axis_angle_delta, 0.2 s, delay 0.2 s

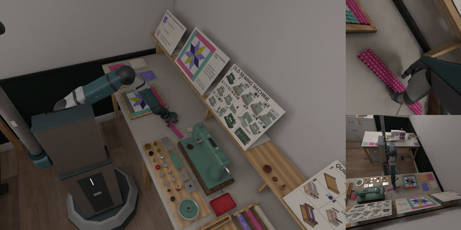R 50 -600 23, -17 -3 -99, 19 -98 0, 27, tips 15 18 124, 15 77 125, 6 43 74. Base. Camera -810 -119 1247, 58 -32 -75, -42 -91 7

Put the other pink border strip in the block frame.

position: 0.1 0.1 -0.3; rotation: -0.37 0.77 -0.52 0.1; gripper: 2.7; thumb: 0.0 0.0 0.0; index: 0.0 0.0 0.0; middle: 0.0 0.0 0.0
base: 0.0 0.0 0.0
